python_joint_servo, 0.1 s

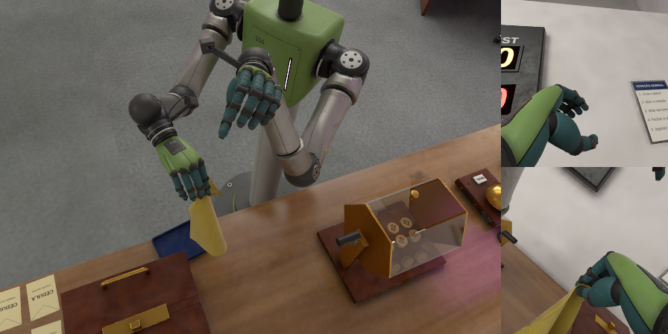R joints 66 -10 -19 72 62 -75 -30, 626 151 384, 16 54 -83, 22 80 56, 0, tips 15 43 124, 22 53 127, 5 49 126, -12 48 122, -28 49 109. L joints 75 11 -24 103 -35 -78 49, 631 226 673, 94 29 -20, -7 -41 -91, 46, tips 15 -17 125, 21 -77 126, 4 -77 126, -13 -78 122, -27 -80 109. Camera 928 447 1094, -49 -29 -82, -59 81 6
right.servo_j([1.147, -0.167, -0.332, 1.249, 1.077, -1.315, -0.530])
right.gripper.move(0.000)
right.move_thumb(0.015, 0.043, 0.124)
right.move_index(0.022, 0.053, 0.127)
right.move_middle(0.005, 0.049, 0.126)
right.move_ring(-0.012, 0.048, 0.122)
right.move_little(-0.028, 0.049, 0.109)
left.servo_j([1.305, 0.191, -0.426, 1.805, -0.602, -1.359, 0.847])
left.gripper.move(0.046)
left.move_thumb(0.015, -0.017, 0.125)
left.move_index(0.021, -0.077, 0.126)
left.move_middle(0.004, -0.077, 0.126)
left.move_ring(-0.013, -0.078, 0.122)
left.move_little(-0.027, -0.080, 0.109)

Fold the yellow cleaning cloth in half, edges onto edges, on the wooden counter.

right.servo_j([1.174, -0.144, -0.360, 1.212, 1.148, -1.306, -0.558])
right.move_thumb(0.022, 0.086, 0.097)
right.move_index(0.018, 0.024, 0.112)
right.move_middle(0.005, 0.036, 0.118)
right.move_ring(-0.012, 0.047, 0.122)
left.servo_j([1.197, 0.241, -0.451, 1.929, -0.620, -1.429, 0.939])
left.move_thumb(0.015, -0.016, 0.125)
left.move_middle(0.004, -0.078, 0.126)
